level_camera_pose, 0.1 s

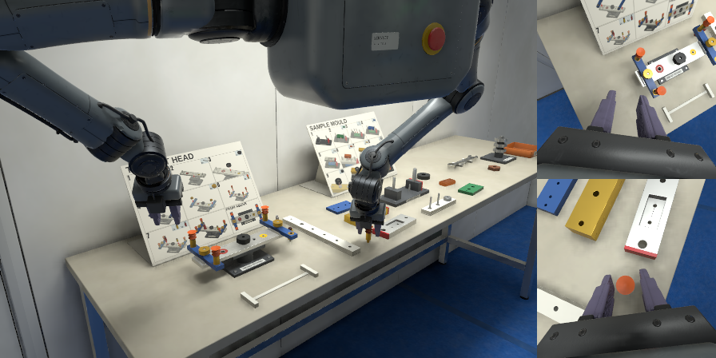R 290 575 1158, 19 84 51, 93 0 -36, 41. L -241 392 878, -2 86 51, 100 0 4, 34. Base. Camera 618, -1 33 94, 100 3 0
R572644539519584551593500464041 L440598470498586551600500504034 B500500500

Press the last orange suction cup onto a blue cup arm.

R572644539519584551593500464001
